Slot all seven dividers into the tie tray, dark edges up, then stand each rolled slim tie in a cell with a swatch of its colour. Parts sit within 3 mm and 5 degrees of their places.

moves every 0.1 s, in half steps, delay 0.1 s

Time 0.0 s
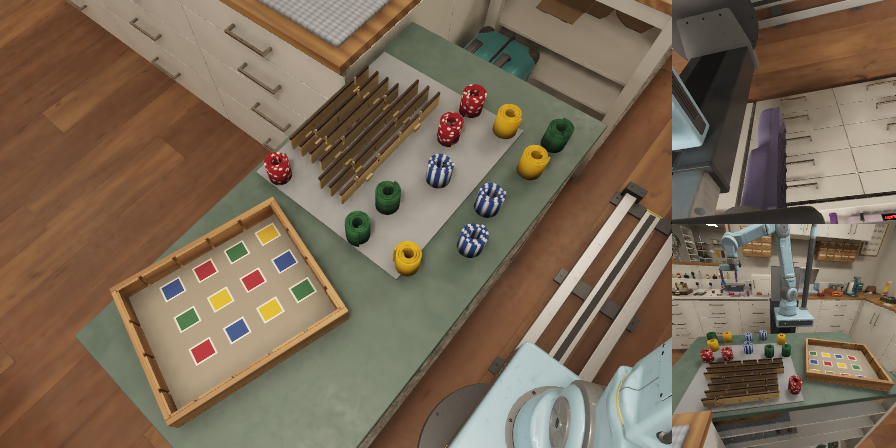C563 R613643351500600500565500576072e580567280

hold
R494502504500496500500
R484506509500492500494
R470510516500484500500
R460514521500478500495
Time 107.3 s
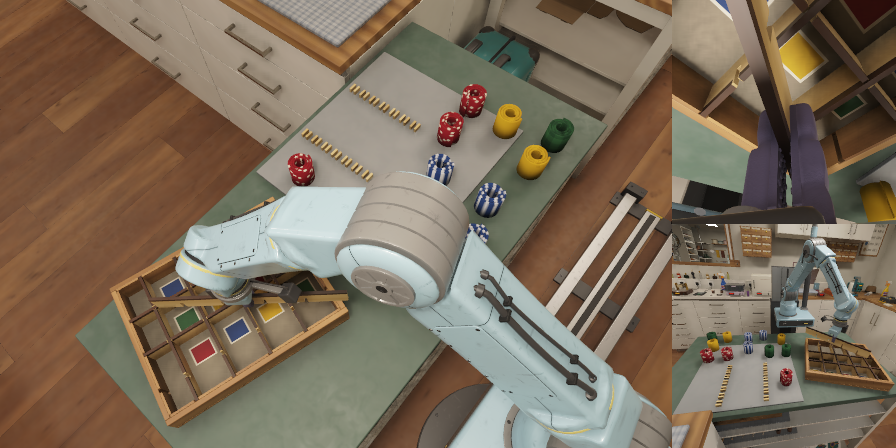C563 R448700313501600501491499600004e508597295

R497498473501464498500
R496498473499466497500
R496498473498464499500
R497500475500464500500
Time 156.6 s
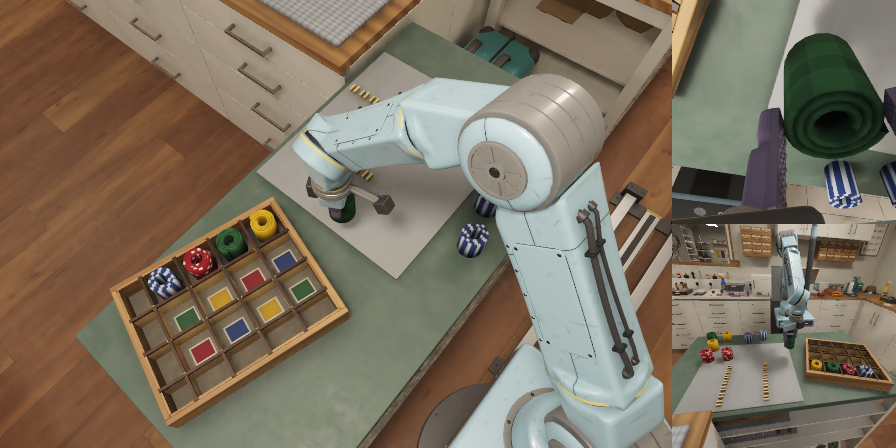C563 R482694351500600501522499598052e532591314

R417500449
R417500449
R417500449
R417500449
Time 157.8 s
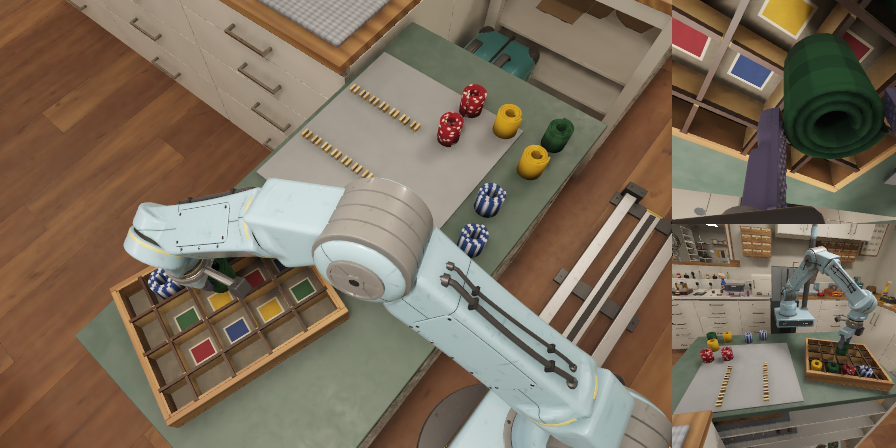C563 R427694317500600500522499598052e497611297

R422506453
R439526464
R462550477
R483562489
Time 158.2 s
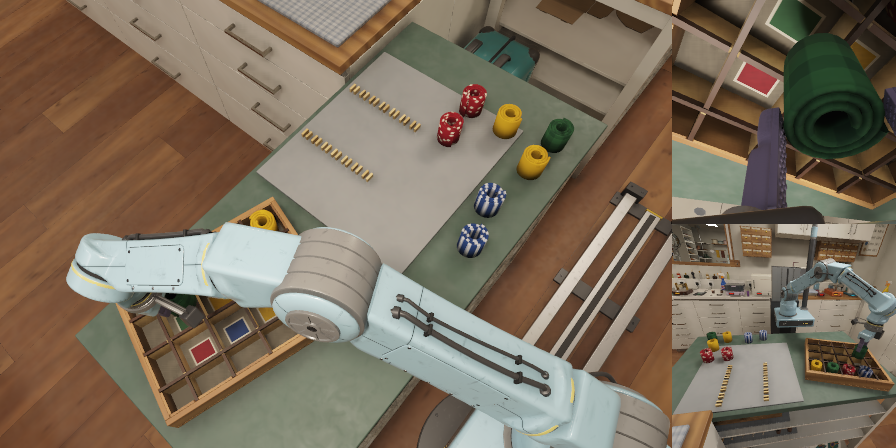C563 R412698308501600500522499598052e487623292

R495562496
R499550502
R501536503
R502518501
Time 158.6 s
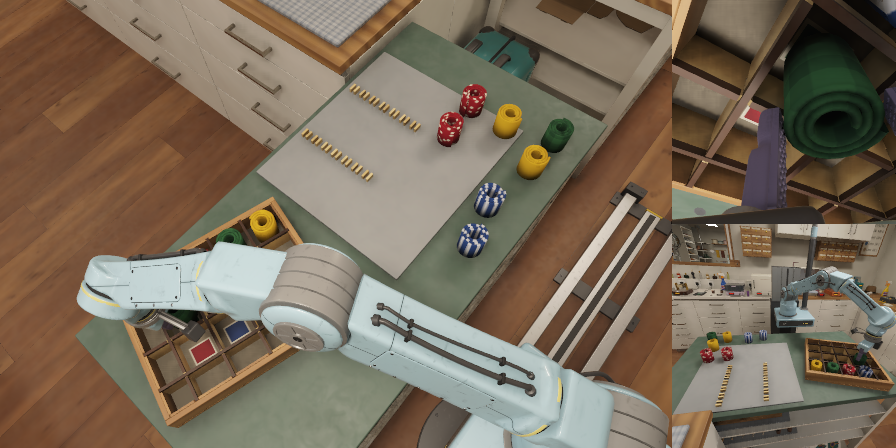C563 R410710307500600500521500598052e484629292

hold
hold
R498502499
R497506497
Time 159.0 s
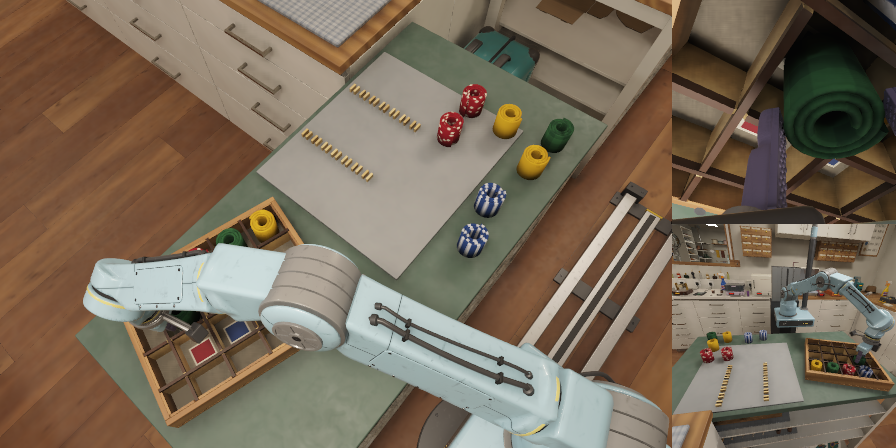C563 R410712307500600500522500598052e484629292

R499508497
R500506500
hold
hold
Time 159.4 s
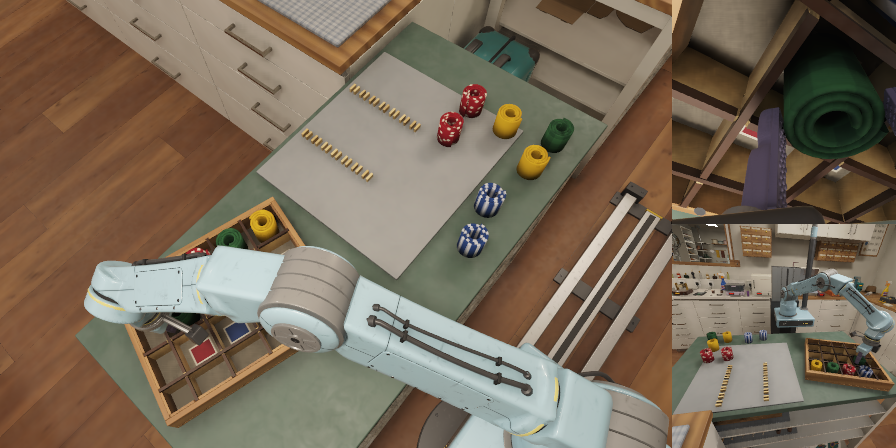C563 R410713307500600500522500598052e484630292

hold
R500500500500500500515
R500500500500500500509
hold
hold
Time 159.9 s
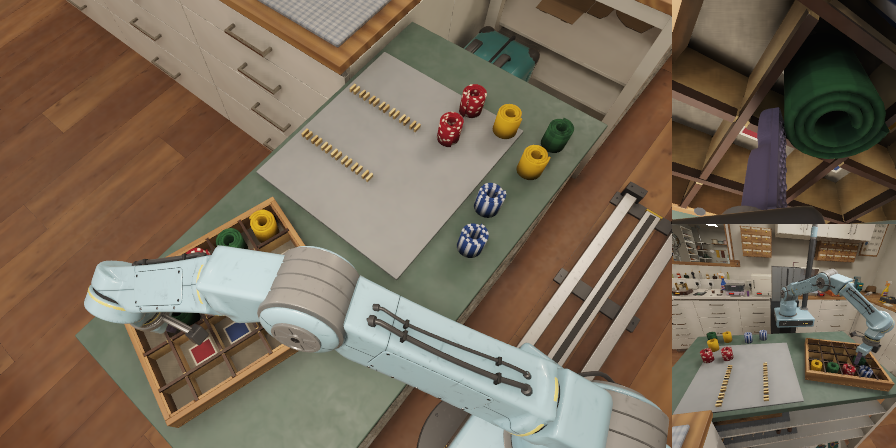C563 R410713307500600500522500598061e484630292

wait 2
R499496497
R498490495
R498476495
R503466499e509484504
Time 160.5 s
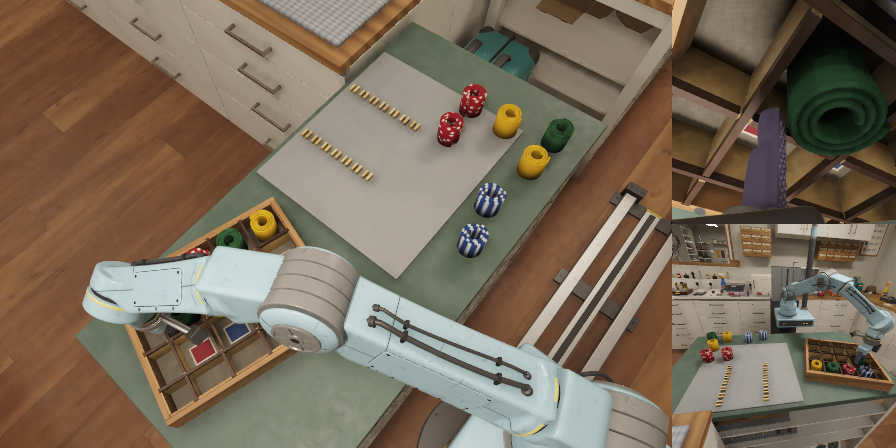C563 R410712306500600500522500598061e484629292

R515462510
R532466523
R555476536
R574492548
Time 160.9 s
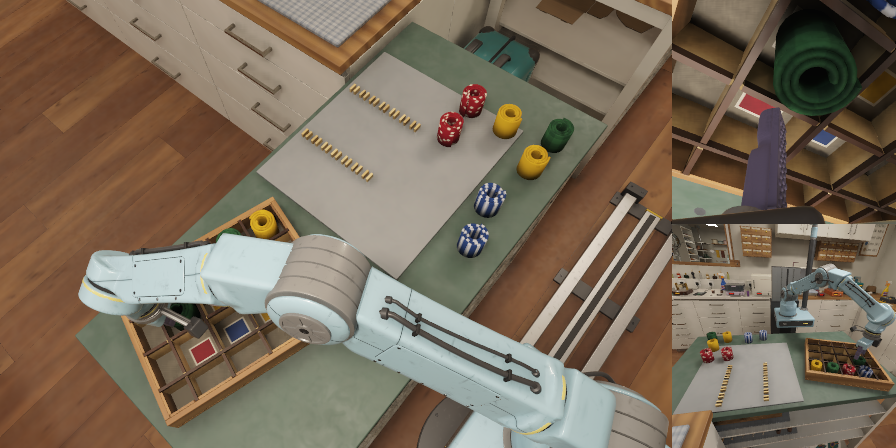C563 R415704309500600501522500598061e490620295

R582500553
R583500551
R583500551
R584500554
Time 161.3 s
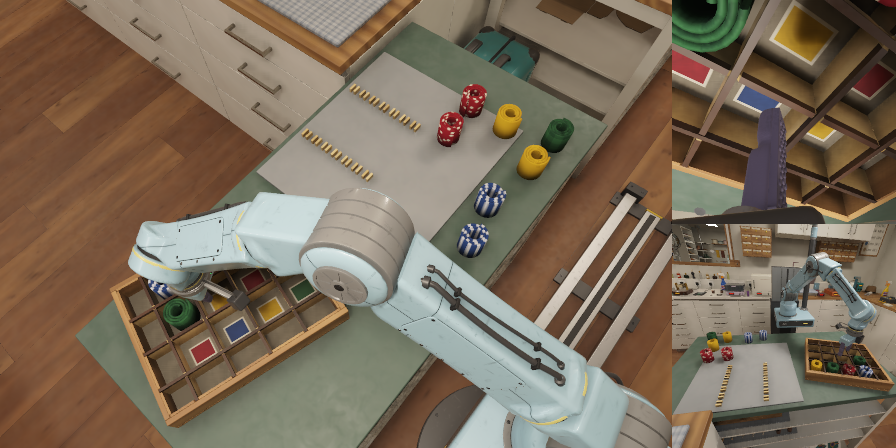C563 R433704321500600500522500598061e502609303

R584500554
R584500554501500498504
R584500554
R582498555
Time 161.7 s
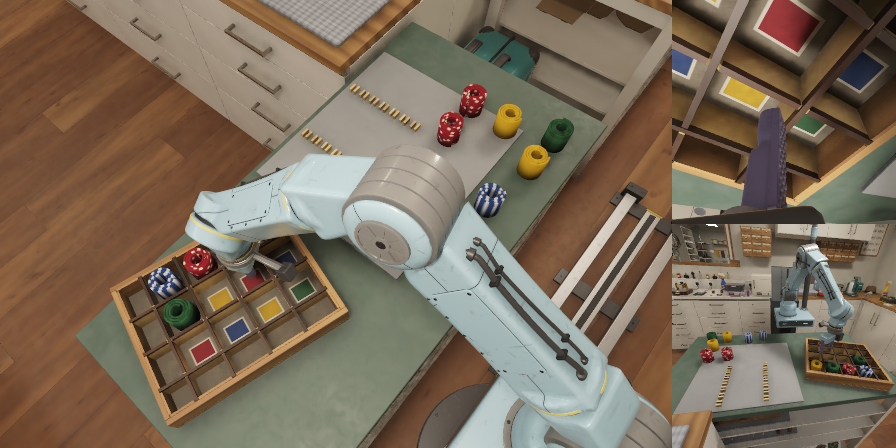C563 R451704332500600501522499598065e513602309

R582500555500500500497
R584502554
R584500554
R582498553e554486532
